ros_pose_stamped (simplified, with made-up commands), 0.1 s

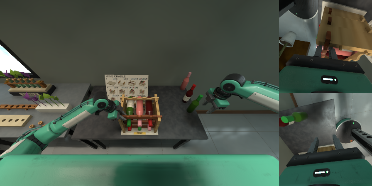R 437 -420 328, 0 0 -100, -100 0 0, 49. L 413 102 254, 0 -46 -89, 100 0 -1, 23. Base. Head 0 49. Camera 131 -1 827, 65 0 -76, 0 -100 0
right_pose: {position: {x: 0.4372, y: -0.4198, z: 0.3276}, orientation: {x: 0.706, y: -0.709, z: -0.002, w: 0.001}}
right_gripper: {position: 0.0494}
left_pose: {position: {x: 0.4134, y: 0.1021, z: 0.2540}, orientation: {x: 0.686, y: 0.688, z: -0.168, w: 0.164}}
left_gripper: {position: 0.0226}
base: {forward: 0.0000, left: 0.0000, turn_left: 0.000}
head: {pan: -0.001, tilt: 0.860}

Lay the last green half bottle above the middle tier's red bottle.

right_pose: {position: {x: 0.4825, y: -0.4447, z: 0.3213}, orientation: {x: 0.705, y: -0.709, z: 0.000, w: 0.001}}
left_pose: {position: {x: 0.4137, y: 0.1022, z: 0.2553}, orientation: {x: 0.686, y: 0.688, z: -0.168, w: 0.164}}
head: {pan: 0.001, tilt: 0.862}
